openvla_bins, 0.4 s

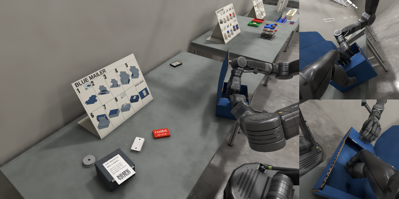R 506 1 1264, -5 85 52, -34 47 -81, 0, tips 14 45 123, 22 50 125, 5 49 125, -13 51 122, -28 89 109. L 464 45 1107, 13 44 89, -26 88 -40, 55, tips 15 -12 125, 21 -82 126, 4 -82 125, -12 -82 122, -28 -84 109. Base. Camera 1550, 1 -80 -60

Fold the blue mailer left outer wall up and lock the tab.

128 128 128 128 128 128 0 128 128 128 128 128 128 128 128 128 128 128 128 128 128 128 128 128 128 128 128 128 142 128 128 128 128 128 128 128 129 128 128 128 128 128 128 128 128 128 128
